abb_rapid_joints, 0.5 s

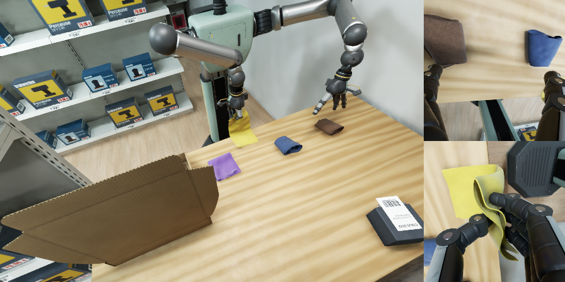R joints 118 21 -120 126 -59 12 11, 394 -79 130, -3 0 -100, -100 0 3, 0, tips 0 -6 143, 23 3 145, 0 12 147, -23 5 145. L joints 112 55 -116 95 -65 19 -130, 582 301 166, 12 -27 -95, 11 -95 29, 126, tips 0 75 145, 23 -102 129, 0 -74 147, -23 -102 129. Torso joints 735. Base. Camera 1082 -391 805, -65 15 -74, 35 93 -12
T_ROB_R: MoveAbsJ [118.1,20.6,-119.6,125.6,-59.5,12.4,11.2], vmax, fine, tool0;
T_ROB_R: g_MoveTo 0.0;
T_ROB_R: Set_thumb [0.0,-5.9,143.2];
T_ROB_R: Set_index [23.0,3.1,144.7];
T_ROB_R: Set_middle [0.0,11.7,147.0];
T_ROB_R: Set_ring [-23.0,5.2,144.6];
T_ROB_L: MoveAbsJ [111.9,55.3,-116.0,95.4,-64.7,18.9,-130.1], vmax, fine, tool0;
T_ROB_L: g_MoveTo 126.1;
T_ROB_L: Set_thumb [0.0,75.4,145.2];
T_ROB_L: Set_index [23.0,-102.4,129.3];
T_ROB_L: Set_middle [0.0,-74.0,146.7];
T_ROB_L: Set_ring [-23.0,-102.4,129.3];
Set_torso [735.2];
Set_base [0.0,0.0,0.0];

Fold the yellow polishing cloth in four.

T_ROB_R: MoveAbsJ [114.4,19.7,-122.1,116.7,-58.8,16.5,3.5], vmax, fine, tool0;
T_ROB_R: Set_thumb [0.0,0.7,140.1];
T_ROB_R: Set_index [23.0,2.9,144.7];
T_ROB_R: Set_middle [0.0,4.6,144.8];
T_ROB_R: Set_ring [-23.0,4.6,144.6];
T_ROB_L: MoveAbsJ [112.0,55.4,-116.0,95.4,-64.8,18.9,-130.0], vmax, fine, tool0;
T_ROB_L: Set_thumb [0.0,74.7,145.3];
T_ROB_L: Set_index [23.0,-102.3,129.4];
T_ROB_L: Set_middle [0.0,-73.7,146.9];
T_ROB_L: Set_ring [-23.0,-102.3,129.4];
Set_base [0.0,-0.1,0.0];
